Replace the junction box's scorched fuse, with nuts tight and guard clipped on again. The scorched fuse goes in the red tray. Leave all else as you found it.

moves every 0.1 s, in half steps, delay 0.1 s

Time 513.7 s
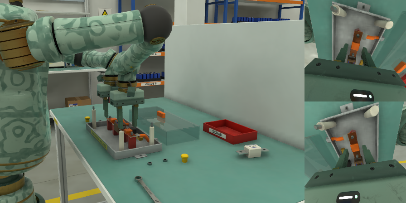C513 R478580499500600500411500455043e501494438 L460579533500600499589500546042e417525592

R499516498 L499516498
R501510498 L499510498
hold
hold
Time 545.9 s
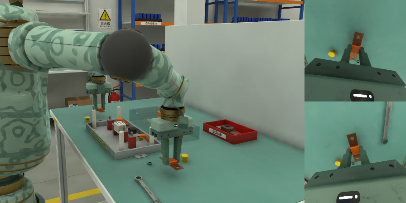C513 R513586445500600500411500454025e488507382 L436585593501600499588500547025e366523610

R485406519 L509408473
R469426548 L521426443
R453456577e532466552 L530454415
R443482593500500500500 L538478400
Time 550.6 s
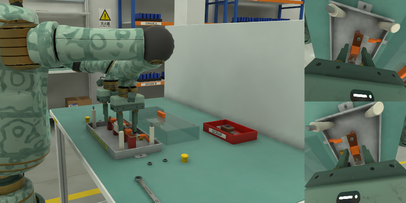C513 R478582499501600500411500455040e502504435 L459582534500600499588500547040e415530591

R508420484500470500500 L496434507
R516432469500446500483 L494432523501496502483
R522464454500424500500 L492448547501490502500e474464528
R525488444498410501500 L488468571500488500500
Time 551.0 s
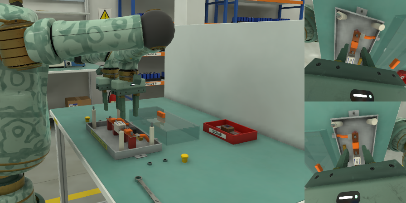C513 R480567496501600501423501436040e502495429 L459570536500600500588500548038e416519594

R525498443498406501500 L483486589500486500500
R527500445500406500500 L482496594500486500500
R529502445500404500500 L484498593500486500500
R527500445500404500500 L487500590500484500500
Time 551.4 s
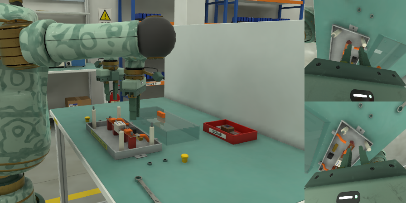C513 R486566483500600501483501401023e501501413 L456565555500600499583500556023e402517603

R526500447500406500500 L486506585500484500500
R528500447500406500500 L487516573502488501500
R529500445500406500500 L489526557502492501500
R526508447500410500500 L493536535502494501500
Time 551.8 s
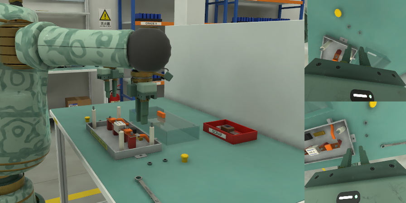C513 R493566472499600501554501416023e497506399 L453567573500600499576500565023e390517608

R523524452501416498500 L495542519
R516540463501436498500 L498546508500498500500
R507554479500462500500 L499548502
R504560493500484500500 L498548499e496534493
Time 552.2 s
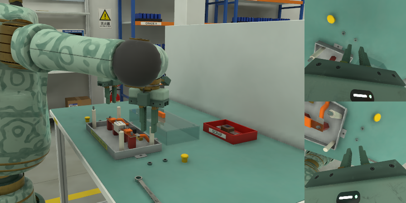C513 R498571461499600501592501462023e492512389 L452576579500600499574501567023e386522608

R502562499500496500500 L498546499
R500558500 L500538500
R498548499 L500526500
R499532498e499508502 L499516498
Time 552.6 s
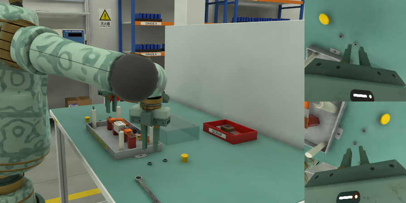C513 R499585461498600500595502469023e491519389 L452586579500600499574501567023e386528607

R500516500 L498508499
R500506500 L500504500
hold
hold
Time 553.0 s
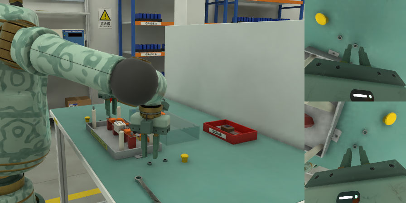C513 R499590460498600501595502469023e491520390 L452589579500600499574500567023e386529606

hold
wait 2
R499510502 L502510501
R499520502 L504522499
R498522499 L502524499
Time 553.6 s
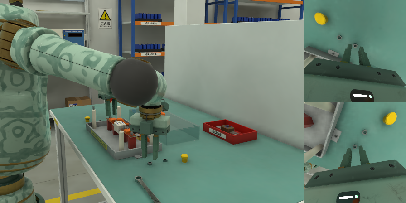C513 R499591461499600501595502469023e491521390 L452590579500600500574500568023e386530606

R498518499499498498500 L500520500502500499500
R498512499 L498514499
R498508499500500500500 L498508499
R500504500
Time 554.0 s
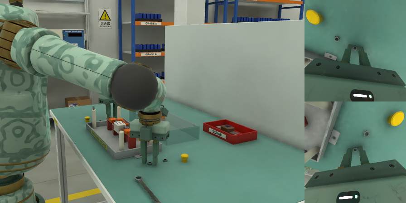C513 R498595461499600500595501469023e491523391 L453595578500600500574500567023e386532605

hold
hold
R500498500500500500477 L499500502500500500477
hold
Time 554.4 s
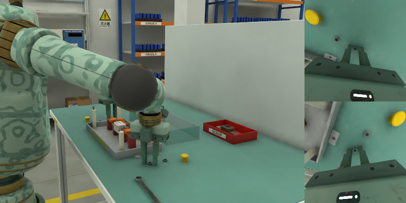C513 R498595461499600500595501469023e491523391 L453595578500600500574500567023e386533605

hold
hold
R498498499 L498496499
R498488499 L500486500
R498476499 L500476500
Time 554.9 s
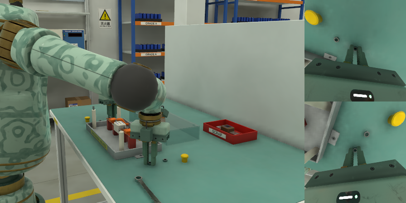C513 R498595461499600500595501469013e491523391 L453595579500600500574500567012e386532605

R498470499 L500470500
R498472499 L500470500
R499478502 L499478498
R500486500 L499486498
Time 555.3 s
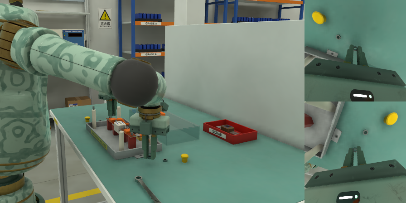C513 R498590461499600500595501469013e491520390 L453589579500600500574499568012e386530606

hold
hold
hold
R498472499 L498478499
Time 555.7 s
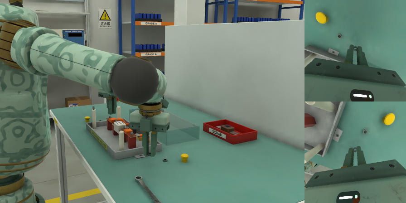C513 R498588461499600500595501469013e492520390 L453587579500600500574500568012e386529606

R496442501 L498454499
R494414509500494500500 L498428493500496500500
R487402526500486500500 L498412485500490500500
R470424558500468500500 L503418457498474501500
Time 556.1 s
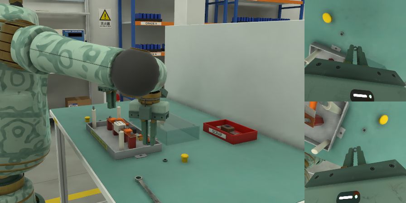C513 R498576462500600501596501471013e492515390 L453578578501600500573499568012e387524608

R456456590500452500500 L508440428498454501500
R448482604499446502500 L512466408499442502500
R443494607500444500500 L508486397500436500500
R441496609502442501500 L507494394498434499500
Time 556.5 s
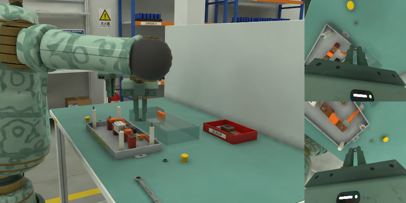C513 R488565482499600499600501508013e501511415 L455565561500600501543499590012e400513605

R441496607502444501500 L507496403498438499500
R450502590502452501500 L504506429498454499500
R460510568502462501500 L501516455498470499500
R478522538502478499500 L500524475498486499500
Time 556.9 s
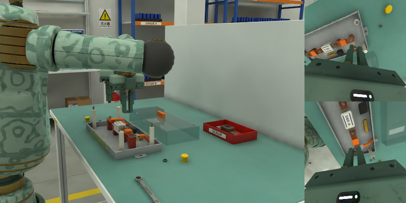C513 R477565502499600499591501542013e502513434 L456565544500600501506499600012e410509600

R493530513502492499500 L501524490
R499524502 L501518496
R500512500 L500510500
R498504499
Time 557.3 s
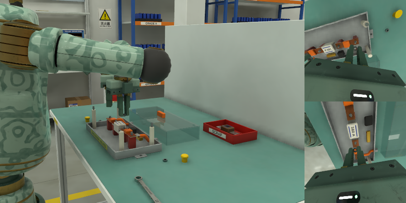C513 R475570507500600500586500551013e500518439 L456570540500600500500500600012e412513598

hold
hold
hold
hold
R500512500 L498512499500498500500
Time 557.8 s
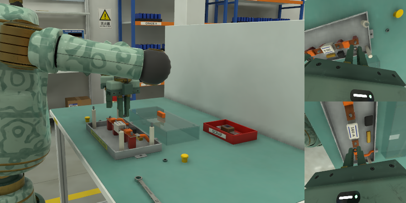C513 R474571507500600500586500551013e500518439 L456570541500600500500500600012e412513598

R502524501499500502500 L501526498e499526498
R499528502 L502528499
R499526502 L502526501
R498524499 L500524500
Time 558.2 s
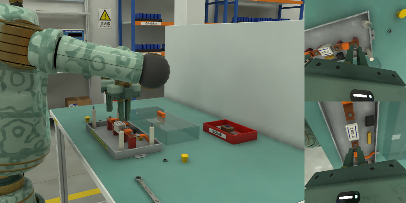C513 R475575507499600500586501551013e500522439 L457575540500600500499500600012e412517598

R498520499 L500522500
R499516498 L500516500
R500510500 L500510500
R498508499 L500508500
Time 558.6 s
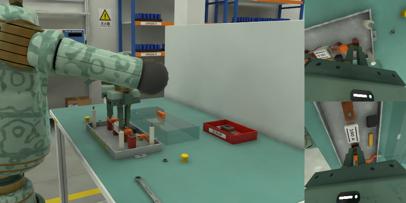C513 R475580507499600500586501551013e499526438 L457580541500600500499500600012e411520597

R498508499 L500508500
L500506500
hold
hold
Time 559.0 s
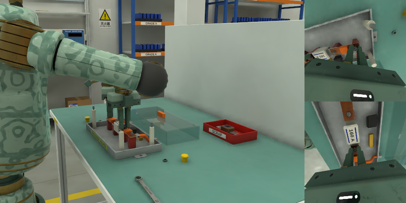C513 R475581507499600500586501551013e498526438 L457581541500600500499500600012e411521597

R498502499 L500502500
R498504499500506500500 L500504500501506498500
R498504499500536500500 L500504500501546498500
R498504499499566502500 L500504500500590500500
R498504501499580502500 L500504500500608500500
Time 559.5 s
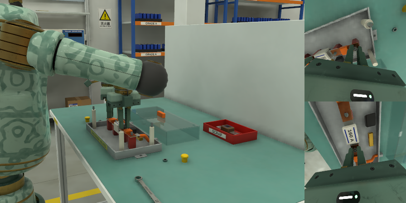C513 R475581507499600500591501541013e499525438 L457581541501600500514500599012e411522597

R498504501500584500500 L500504500501610498500e493530494
R498504501500584500500 L500504500500610500500
R499506502500584500500 L500506500500610500500
R499504502500584500500 L502506501501612498500
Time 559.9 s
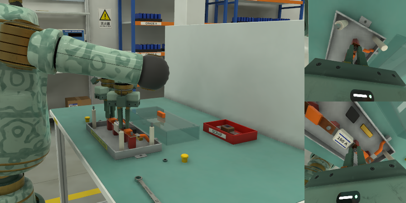C513 R475581507499600501598501480013e500521439 L456581541500600500583500556012e410526597

R499504502499584502500 L502506501500612500500e496528493
R499504502499586502500 L502506501500610500500
R499504502500586500500 L502506501501610498500
R499504502500584500500 L502506501501612498500
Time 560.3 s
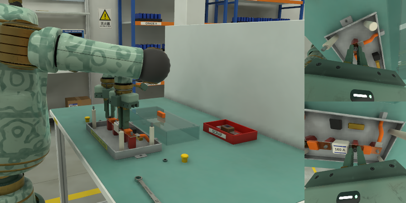C513 R475581507499600501566501425013e500517440 L456581541500600500597500475012e409531595

R502504501499584502500 L500506500501612498500e492532490
R502506501499584502500 L502506501500612500500
R502506501498584499500 L502506501500610500500
R502504501498584499500 L502506501500610500500e491530487
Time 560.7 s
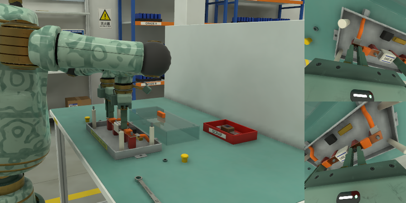C513 R474581507500600501500501400013e501512441 L456581542500600500536500407012e407537594

R502504501500584500500 L500506500500612500500
R502504499500584500500 L500506500501612498500
R502504499498584499500 L500506500500612500500e493532486
R501504498498586499500 L500506500500610500500
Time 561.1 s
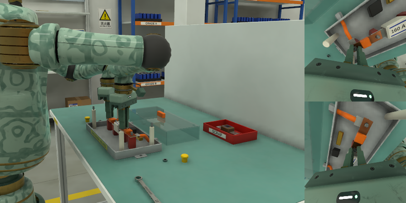C513 R474581507500600501447501415013e501509442 L457581542500600500463500407012e406541592

R501504498500580500500 L502506501500602500500
R501504498499548502500 L500506500500564500500
R501504498498516501500 L500506500500524500500
hold
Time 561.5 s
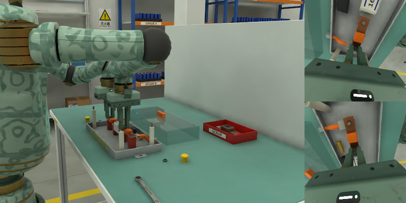C513 R474581507501600501412501453013e501506443 L457581542500600500413500452012e405546589

hold
R501504498500502500514 L501506498500500500514
R501504498500500500505 L501506498500500500505
hold
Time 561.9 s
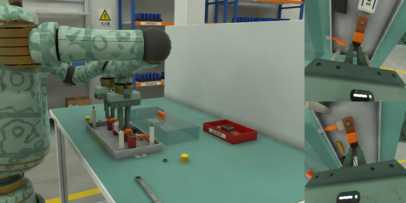C513 R474582507501600501411501455021e501506443 L457581542500600500411500454018e405546589

L500498500
R498496499500492500500 L498496499500492500500
R500488500500452500500 L500486500500450500500e506482508
R501478498500408500509 L500476500500406500514e512462518
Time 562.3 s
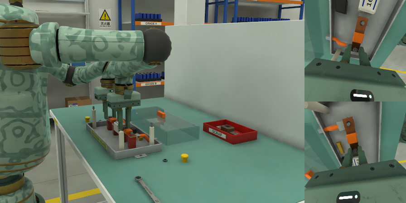C513 R474582507500600501415500448018e501506442 L457582542500600500415500447021e406545590

R501480498500388500500 L501478498500386500509e511456520
R500488500500384500500 L499488498500384500500e510462517
R499496502500382500500 L498494499500384500500e507468514
R499498502500382500500 L499496502500384500500
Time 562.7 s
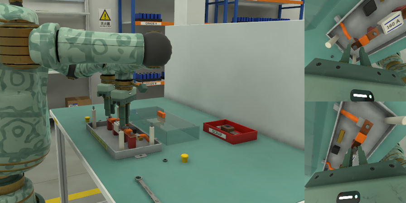C513 R475578507500600501483500401018e501510441 L457578542500600500485500401026e408536594

R498498499502384499500 L500498500500384500500
R498500499502384501500 L498500499498384499500
R500500500500384500500 L500498500498384499500e502478509
R500498500500384500500 L500498500500384500500
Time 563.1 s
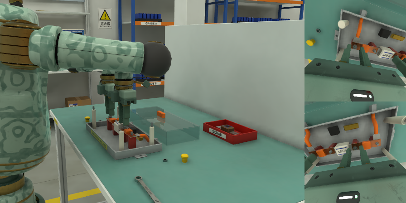C513 R475578507499600501558501419027e501515440 L456578542500600500559500419026e409530596

R498498499502384501500 L498498499500384500500
R498500499502384501500 L499500498500384500500
R498510499502384499500 L500510500500382500500e503486503
R498520499500392500500 L500518500500392500500e500496500
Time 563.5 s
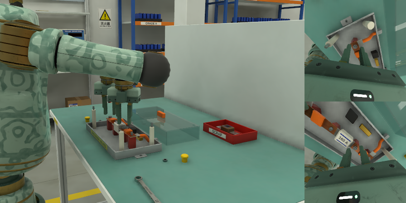C513 R475578507498600500600502495027e500521439 L456578541501600500600499496026e410525597

R501518498500434500500 L498516499498434501500
R498512499500478500474 L498510499498478499474
L498506499
hold
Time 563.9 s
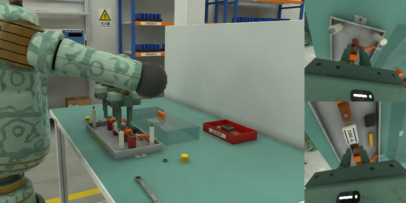C513 R474581507498600499589502546013e498527439 L456581541501600499588500547012e410525597

hold
R500502500500508500500 L500500500500508500500
R500500500500550500500 L500500500502550501500
R500500500500596500500 L500502500502594501500
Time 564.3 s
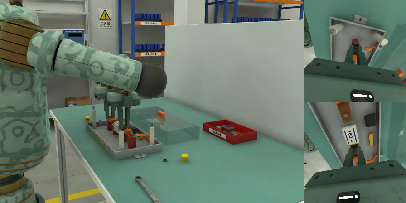C513 R474581507498600499592502538013e498526439 L456581541501600500592500539012e410525597

R500502500500614500500 L500500500500612500500
R500502500500616500500 L499500502500616500500e493528494
R500502500498616499500 L501500502500616500500
R500502500498616499500 L502500501500616500500
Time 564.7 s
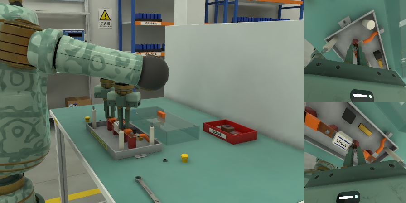C513 R475581507499600501589502455013e500520439 L456581542500600500590500456012e409530596

R500502500498616499500 L502500501501616498500
R500502500498616499500e503482505 L502500501501616498500
R498502499500616500500 L502500501500616500500
R498502499500616500500 L500500500500616500500e492530490
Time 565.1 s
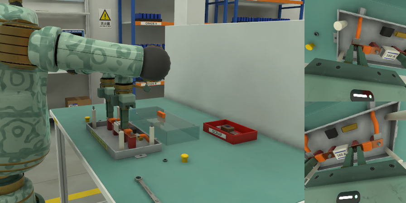C513 R475581507499600501531501405013e500516440 L456581542500600500533500406012e408534595

R498502499498616499500 L500500500501616498500
R500502500498616499500 L502500501501616498500
R500502500499616502500 L502500501500618500500
R500502500499608502500 L502500501500608500500e493530486
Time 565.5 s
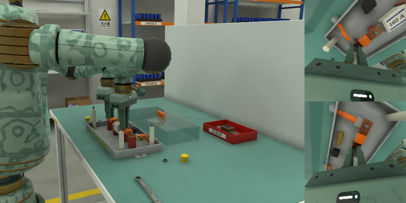C513 R475582507501600501445501416013e501511441 L457581542500600500447500415012e407539592

R500502500500566500500 L500500500500566500500
R500502500500522500500 L500500500500522500500
hold
hold
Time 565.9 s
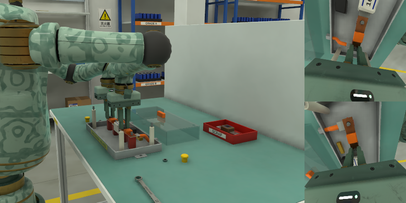C513 R474582507500600501411500455013e501507442 L457581542500600501412500453012e406543591

hold
hold
L502502501
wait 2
R500502500500500500515 L502502501500500500514
R500502500500500500505 L502502501500500500505
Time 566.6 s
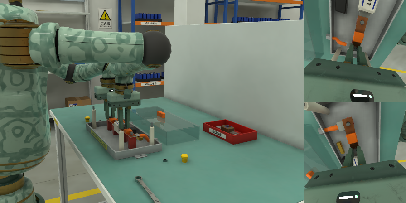C513 R474582507500600501411500455013e501507442 L457581542500600501412500453012e406543590

hold
hold
hold
hold
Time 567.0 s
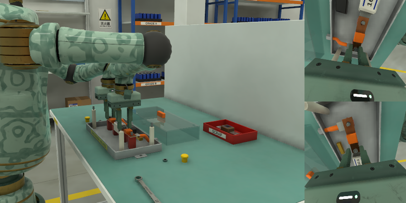C513 R474582507500600501410500455028e501508442 L458582542500600500412500453017e406543590

hold
hold
R498492499500472500500 L498492499501474498500
R498480499500424500500 L498480499501426498500
